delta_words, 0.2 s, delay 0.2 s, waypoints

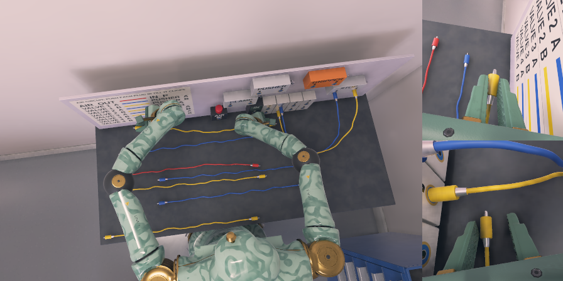R 274 1289 369, 68 71 18, 26 0 -97, 38. L -283 1109 314, -71 71 -4, -4 1 100, 13. Base. Camera 1305, 0 97 23, 100 0 0

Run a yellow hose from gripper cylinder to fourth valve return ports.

R down 1 cw 1 close 38 L right 0 close 13 B500501500
